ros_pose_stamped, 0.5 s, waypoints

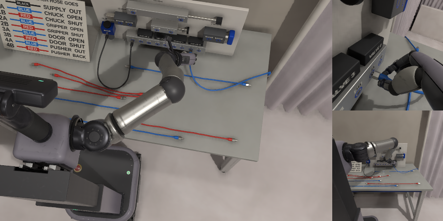R 540 -441 855, 58 -5 -81, -9 -100 0, 0, tips 10 31 104, 13 50 105, 6 37 53, -8 36 47. Base. Camera -178 -425 2281, 30 4 -95, 9 -100 -2
pose: {position: {x: 0.5403, y: -0.4411, z: 0.8551}, orientation: {x: 0.951, y: -0.044, z: 0.307, w: 0.013}}
gripper: {position: 0.0000}
thumb: {thumb_x: 0.0103, thumb_y: 0.0315, thumb_z: 0.1036}
index: {index_x: 0.0131, index_y: 0.0503, index_z: 0.1049}
middle: {middle_x: 0.0059, middle_y: 0.0374, middle_z: 0.0531}
ring: {ring_x: -0.0081, ring_y: 0.0359, ring_z: 0.0472}
base: {forward: 0.0000, left: 0.0000, turn_left: 0.000}

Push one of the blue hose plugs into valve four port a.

pose: {position: {x: 0.5496, y: -0.4417, z: 0.8551}, orientation: {x: 0.950, y: -0.041, z: 0.310, w: 0.013}}
thumb: {thumb_x: 0.0183, thumb_y: 0.0624, thumb_z: 0.0867}
index: {index_x: 0.0192, index_y: 0.0205, index_z: 0.0878}
middle: {middle_x: 0.0058, middle_y: 0.0375, middle_z: 0.0532}
ring: {ring_x: -0.0081, ring_y: 0.0351, ring_z: 0.0479}
base: {forward: 0.0003, left: 0.0000, turn_left: 0.001}
